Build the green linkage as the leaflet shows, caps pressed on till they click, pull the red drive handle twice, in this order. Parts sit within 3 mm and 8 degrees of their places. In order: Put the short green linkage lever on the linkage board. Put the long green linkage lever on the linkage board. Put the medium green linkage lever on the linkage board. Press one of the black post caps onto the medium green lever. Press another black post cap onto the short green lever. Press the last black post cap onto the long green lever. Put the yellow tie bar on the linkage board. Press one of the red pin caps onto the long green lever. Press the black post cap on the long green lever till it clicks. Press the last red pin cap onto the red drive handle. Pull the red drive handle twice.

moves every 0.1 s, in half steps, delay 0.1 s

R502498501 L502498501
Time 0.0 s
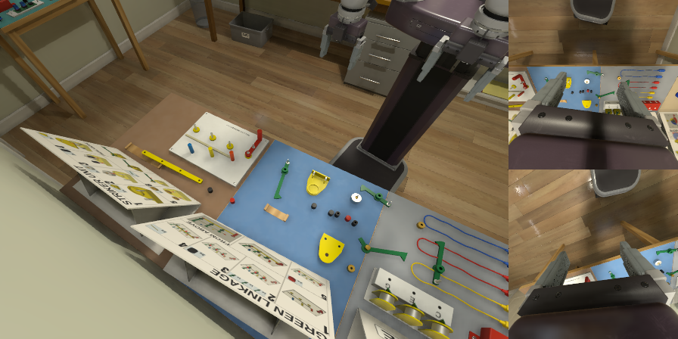C559 R562630427500600500574500433094e585509445 L606605363500600500574500433094e654503388

B502498501
B506494502
B512487504
L497500500 B518481506
B524475508
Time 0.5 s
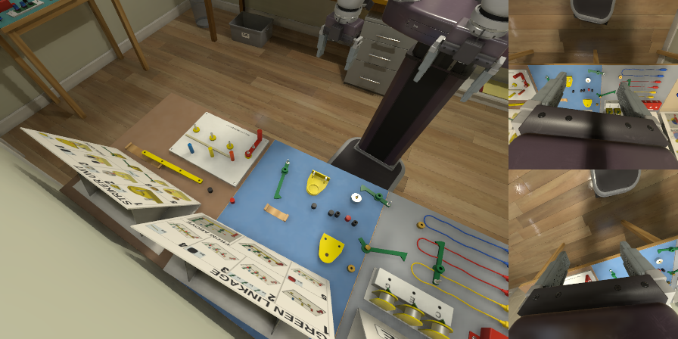C559 R558629426500600500574500433094e581509444 L602605363500600500574500433094e650504388

R494502501 B529470510
B534465512
B538461513
B541457514
B544454515
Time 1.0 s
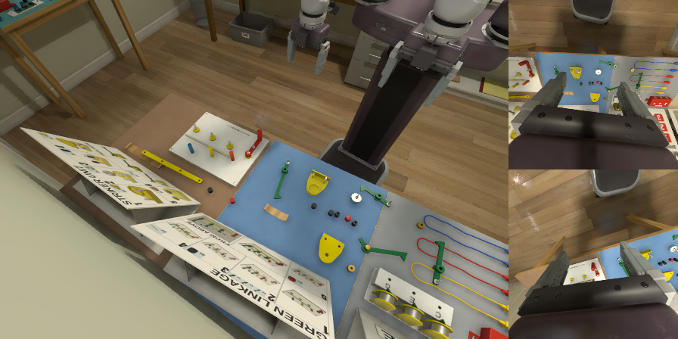C559 R532630421500600500577500437094e557509440 L579605359500600500577500437094e628504387

B546452515
B547451516
B548451516
B548452516
B546453516
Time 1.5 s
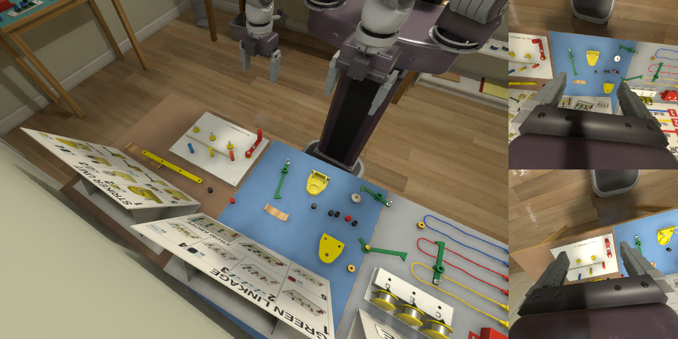C559 R496630411500600500581500441094e521509432 L547605352500600500581500441094e595504383

B544454515
B541457514
B538461513
B534465511
B529470509
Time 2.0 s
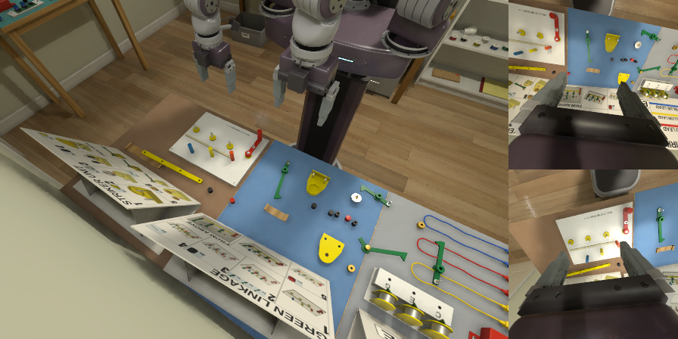C559 R465630401500600500584500446094e488509423 L519605345500600500584500446094e565503378

B523476508
B518481507
B512487504
B506494502
hold
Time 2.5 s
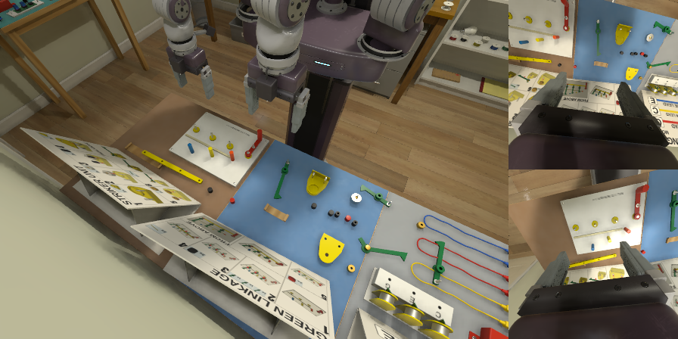C559 R452630395500600500585500448094e472509417 L507605341500600500585500448094e550503375

hold
hold
hold
hold
hold
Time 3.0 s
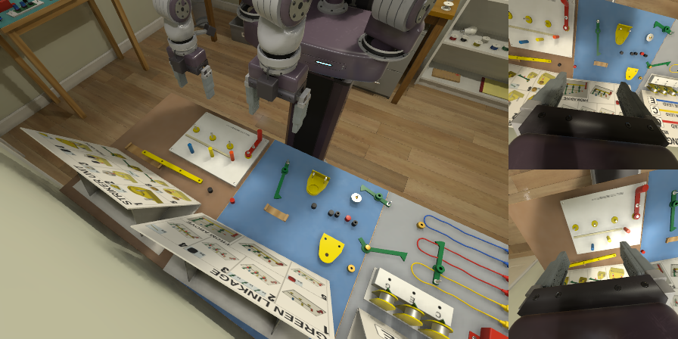C559 R452630395500600500585500448094e471509417 L507605341500600500585500448094e549504375

hold
hold
R508500499 L510500501
R514502496500498500500 L515502497500502500500
R523504491500496500500 L525508498500506500500
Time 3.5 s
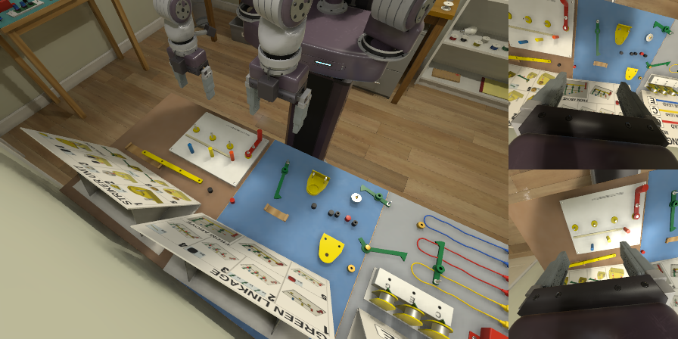C559 R453630395500600500586500449094e472509416 L509605340500600500585500447094e550503374

R533506486500496500495 L540516499500508500495
R542508481500494500500 L558522496500510500500
R552510475500492500497 L569526492500514500496
R558512471500490500500 L576530490500516500500
R561514467498488499497 L580532488498518499497
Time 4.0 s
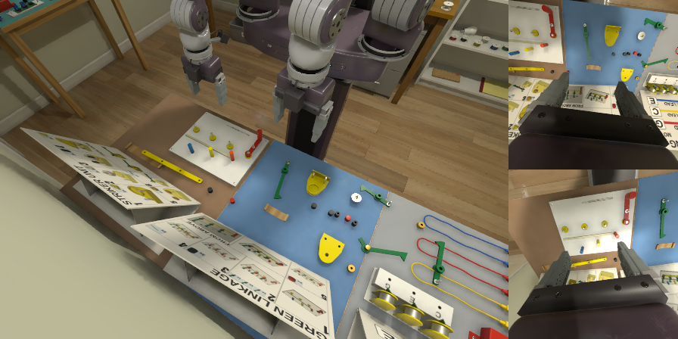C559 R463633389500600501588501453086e476510412 L522611339500600500579501439085e554503373

R564516467498488499500 L584534490498518499500
R565516469498490499496 L585536492498518499496
R564520470498488499500 L582538493498520499500
R563522472498488499496 L577540492498520499495
R563524472498488499500 L577542492498520499500
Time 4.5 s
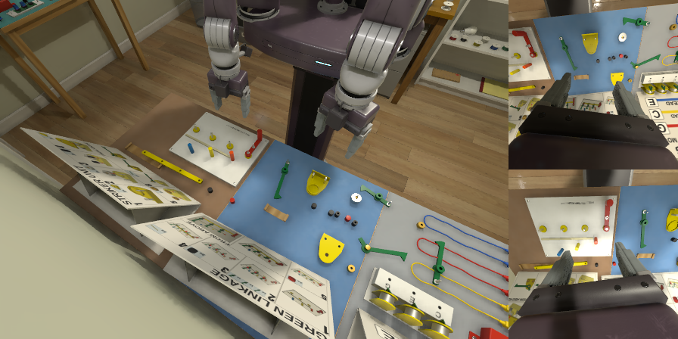C559 R481638380499600501593501464075e486514402 L544622336499600500567501426073e561504367

R563526472498486499496 L577544492498522499496
R563528472498486499500 L576546493500524497500
R561528470498486499495 L573550493500524497495
R558530471498484499500 L572554495498524499500
R556534471498484499495 L571554496498524499494
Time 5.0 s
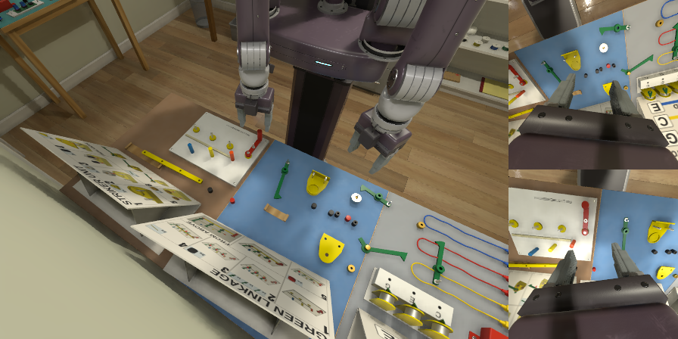C559 R498646372499600501597501476066e497521393 L565635333499600501549501413064e569510355

R554536472498484499500 L569556498498526499500
R553538474500482497493 L567560498498528499494
R550542477500480497500 L561564502498528499500
R548546477498480499494 L554568504498530499494e549564450
R544552479498478499500 L547570506497532500500
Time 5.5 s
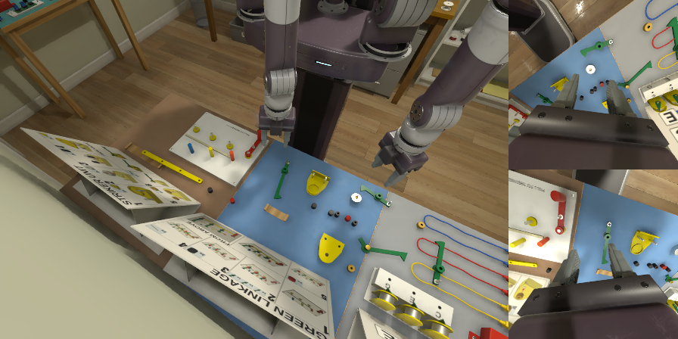C559 R512658364499600501600501493048e508532385 L583653333500600501525501403046e581524341

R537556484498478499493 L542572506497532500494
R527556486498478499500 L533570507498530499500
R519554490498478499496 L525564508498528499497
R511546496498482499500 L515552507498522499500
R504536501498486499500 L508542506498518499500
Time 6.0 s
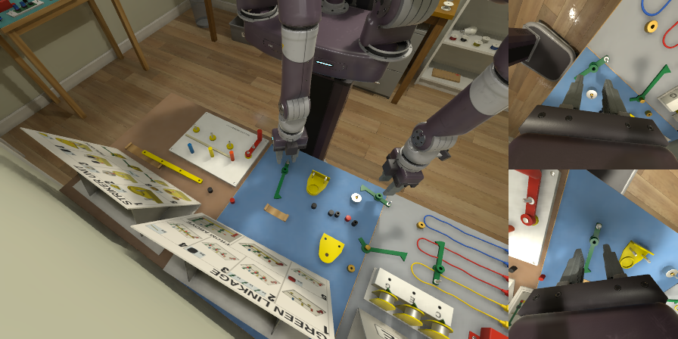C559 R521674360499600501599501515037e516550378 L593673334499600500495500400037e594546331

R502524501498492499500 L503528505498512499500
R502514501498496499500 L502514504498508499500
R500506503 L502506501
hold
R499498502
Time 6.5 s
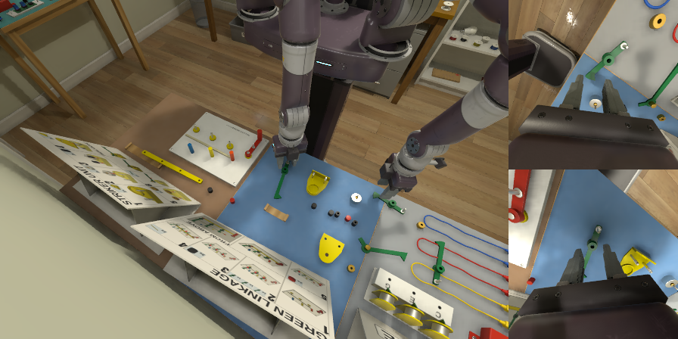C559 R521678360500600500598500519037e517553377 L594678334500600500488500401037e595551330

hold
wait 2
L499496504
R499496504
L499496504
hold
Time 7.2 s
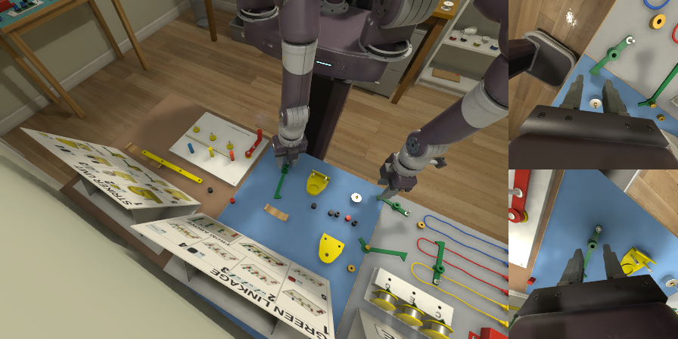C559 R521678360500600500598500519037e516553377 L594678335500600500488500401037e595551330

hold
hold
R499500502 L503498500
R499502502 L507498498
R500504503 L511498493
R502506501 L516498490
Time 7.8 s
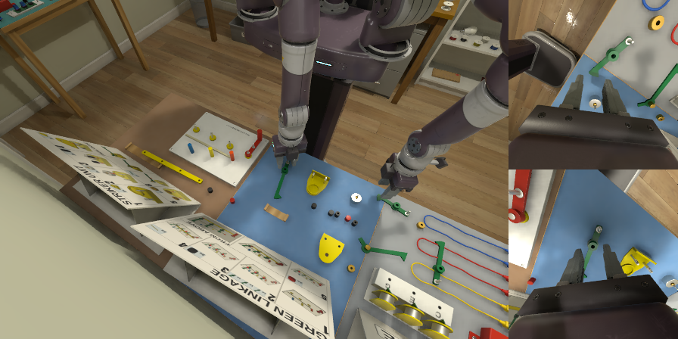C559 R521678360500600500598500519037e516554377 L595678334500600500488500401037e597551330

R500510500500498500500 L519498487
R499512502 L521500484
R499514502 L527502481500498500500
R499514502 L527504481
R497514503 L525512482501498498500
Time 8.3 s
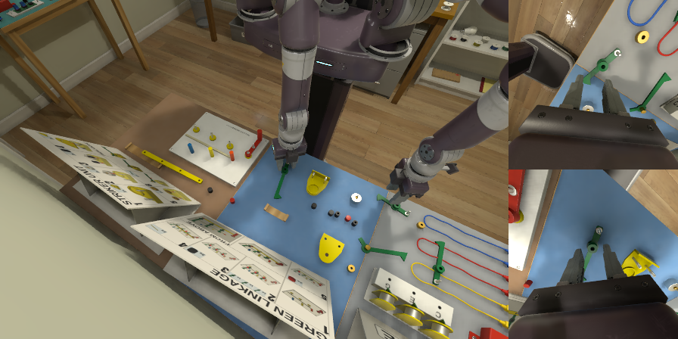C559 R521682360500600501598500519037e517557376 L601678329499600500489500401037e602551330

R497514503 L523518485
R500514503 L515524492498498499500
R502512501 L507526495
R500510503 L503524500
R499508504 L502518501
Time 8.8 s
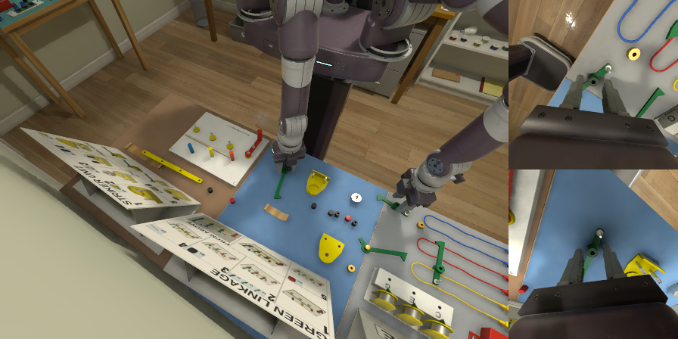C559 R521686359500600500598500520037e517561376 L606684326500600500490500400037e604557330

R500504503497500500500 L500510503
R499502502 L499506502
L500502500500498500500
hold
hold
